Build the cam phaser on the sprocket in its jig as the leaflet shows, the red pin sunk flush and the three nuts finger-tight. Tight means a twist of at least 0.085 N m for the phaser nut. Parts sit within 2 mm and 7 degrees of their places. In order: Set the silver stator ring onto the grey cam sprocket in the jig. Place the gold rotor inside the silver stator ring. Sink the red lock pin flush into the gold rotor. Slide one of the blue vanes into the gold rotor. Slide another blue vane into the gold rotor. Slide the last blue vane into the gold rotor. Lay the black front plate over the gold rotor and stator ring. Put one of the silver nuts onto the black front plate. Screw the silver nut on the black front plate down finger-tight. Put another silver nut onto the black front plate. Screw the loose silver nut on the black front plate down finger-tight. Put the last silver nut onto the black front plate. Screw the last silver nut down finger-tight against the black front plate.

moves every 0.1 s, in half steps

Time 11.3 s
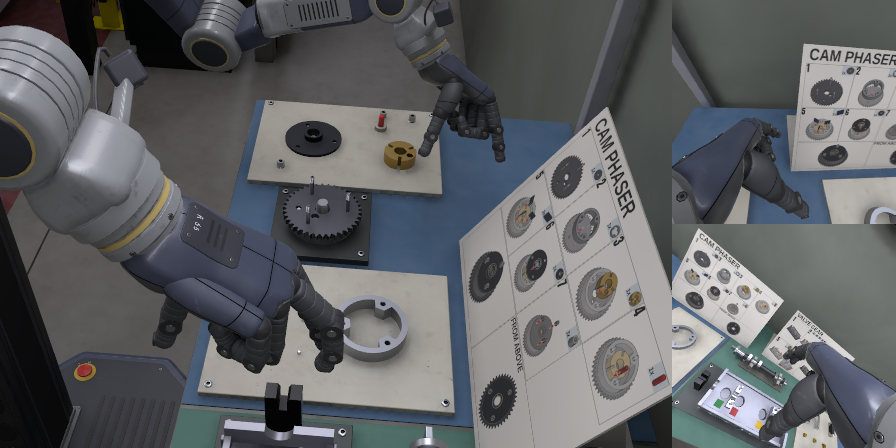C543 R490612337500600500600500494096t515488623i524605624m506606625r490540566l478539560e408613330 L554666467497578438403482482072t515512623i515395624m506456575r490460567l479461559e461651516

L476502567515508492500e483500568
L475496568526516488500e489492565
L475492571536520486500e491486562
L473492570540520487500e492482557
L472494566542518489500e491482553
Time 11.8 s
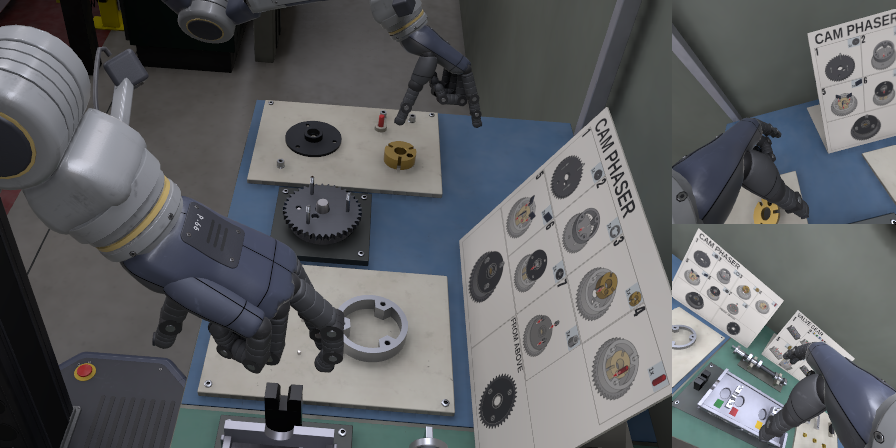C543 R490612337500600500600500494096t515488623i524605624m506606625r490540566l478539560e408613330 L547665486499593464400497494072t515512623i515395624m506456575r490460567l479461559e456650534

L472498563539518492500e490482547
L472500556535518493500e491484543
L473500549531514495500e491484537
L477502541525512498500e492486530
L481502534521510500500e494488522
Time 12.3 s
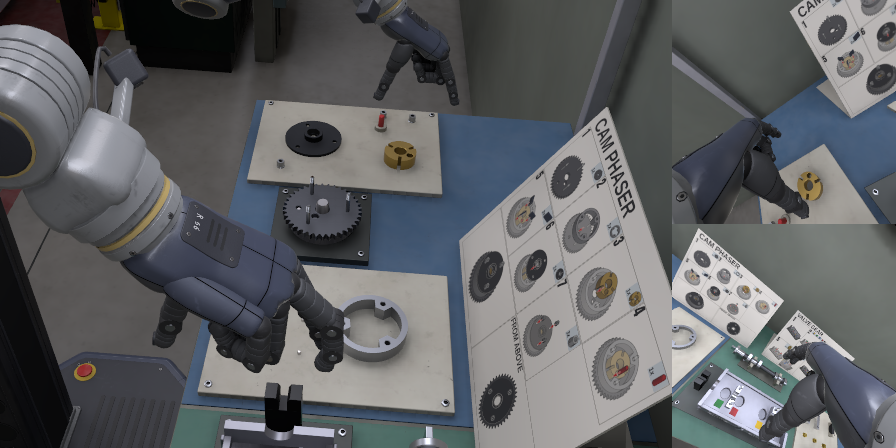C543 R490612337500600500600500494096t515488623i524605624m506606625r490540566l478539560e408613330 L540666501500600494400501508072t515512623i515395624m506456575r490460567l479461559e453646545

L485502524516506500500e495492514
L490500515508504499500e496494510
L493500508
hold
L499500502502500501500
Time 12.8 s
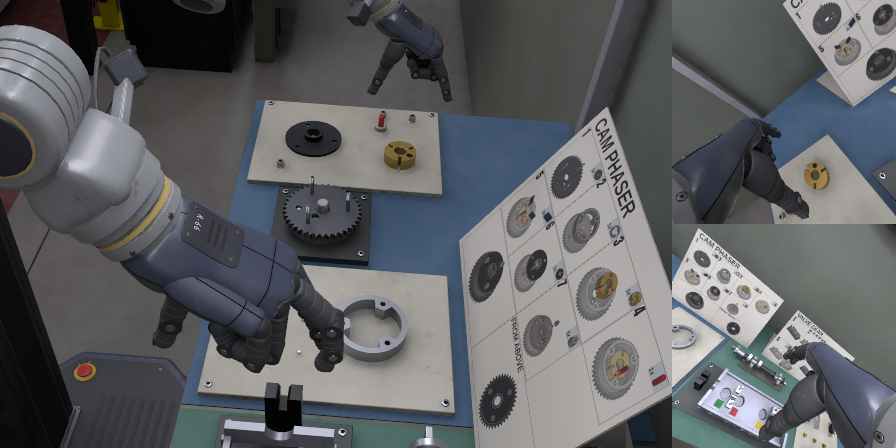C543 R490612337500600500600500494096t515488623i524605624m506606625r490540566l478539560e408613330 L538667504500600500401500510072t515512623i515395624m506456575r490460567l479461559e451645547

hold
hold
hold
L496498502
L495498503
hold
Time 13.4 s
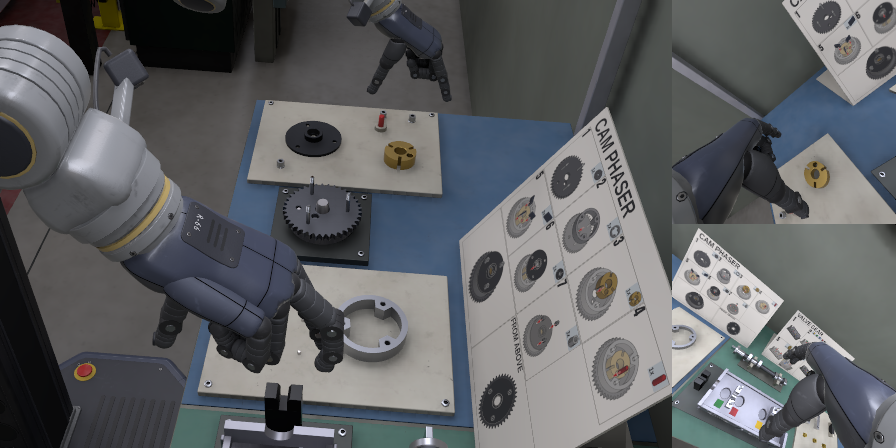C543 R490612337500600500600500494096t515488623i524605624m506606625r490540566l478539560e408613330 L538666504500600500401500510072t515512623i515395624m506456575r490460567l479461559e452645547

hold
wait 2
R504510517 L499512504t500493502i500513502
R511524530 L498526509498500499500t500488502i500516502
R517534541 L499536513t500489501i500508501
R520542553 L499540513t500490500i500504500
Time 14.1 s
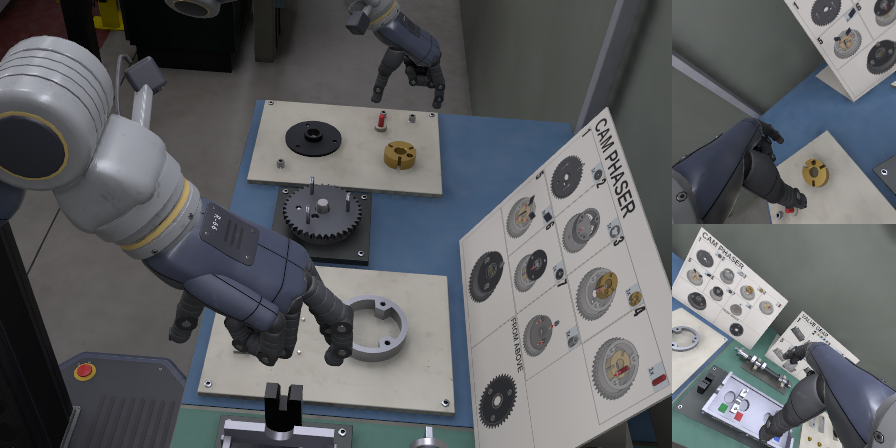C543 R493617343500600500600500494096t515488623i524605624m506606625r490540566l478539560e410617331 L538672505500600500401500510055t515502625i515408626m506456575r490460567l479461559e449647547

R527550563 L499538510t500498500i500505500m500500499r500499499
R530558572e524530513 L499532510t500484501i501522499m500500497r500500497l500500498
R530562575e525530514 L499526507t500496500i500503500m500500499r500500499l500501500
R530562575e531532516 L499520507t501481498i501514499m500500498r500500498l500500499
R532562576e534532519 Lt500506499i500488500m500500502r500500501l500500501
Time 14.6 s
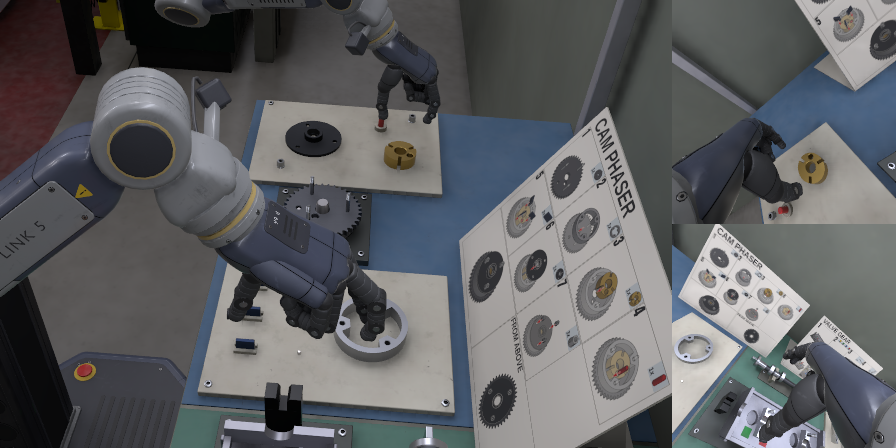C543 R501634362500600500600501494096t515488623i524605624m506606625r490540566l478539560e416625335 L538680507500600500401500510036t515489625i515419626m506456573r490460565l479461559e445650545

R533562577 Li500491500l500500501
R532562576 L497500500i499488500
R532562576 L497500500
R532562576
R532564576e542524528
